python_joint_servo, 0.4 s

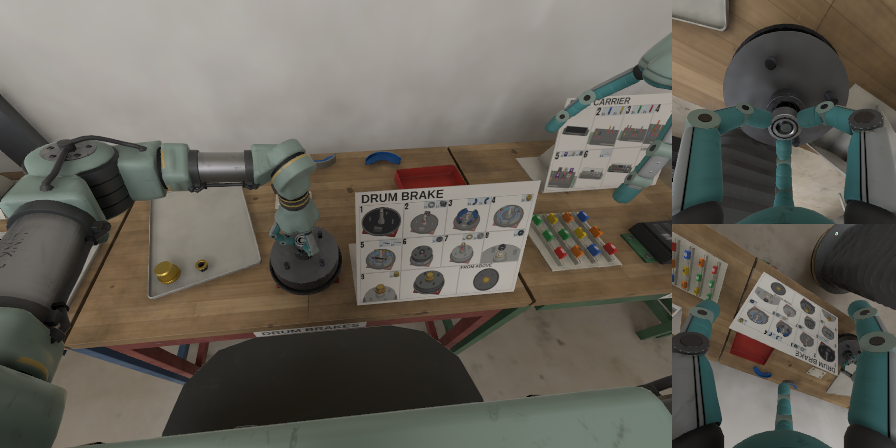R joints -10 122 25 109 -92 110 84, 363 -406 458, 0 0 -100, 0 100 0, 142, tips 0 -82 147, 71 41 147, -71 41 147. L joints 84 19 -100 97 -126 95 21, 473 41 138, -1 0 -100, 86 -51 -1, 29, tips 0 24 132, 19 -11 132, -19 -11 132. Torso joints 494. Base. Head -5 52. Camera 101 -9 682, 61 -5 -79, -9 -100 0
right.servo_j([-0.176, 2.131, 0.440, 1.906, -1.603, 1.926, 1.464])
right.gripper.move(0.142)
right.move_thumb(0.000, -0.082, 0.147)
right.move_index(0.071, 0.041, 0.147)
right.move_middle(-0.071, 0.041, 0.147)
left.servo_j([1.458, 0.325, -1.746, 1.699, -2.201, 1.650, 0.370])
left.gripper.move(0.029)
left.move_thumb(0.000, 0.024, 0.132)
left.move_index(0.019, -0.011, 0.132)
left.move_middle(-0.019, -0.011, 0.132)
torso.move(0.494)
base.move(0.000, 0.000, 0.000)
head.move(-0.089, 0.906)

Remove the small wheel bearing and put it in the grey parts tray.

right.servo_j([-0.176, 2.131, 0.439, 1.905, -1.603, 1.926, 1.463])
left.servo_j([1.463, 0.323, -1.744, 1.701, -2.197, 1.653, 0.370])
left.gripper.move(0.014)
left.move_thumb(0.000, 0.014, 0.127)
left.move_index(0.005, -0.002, 0.122)
left.move_middle(-0.004, -0.004, 0.123)
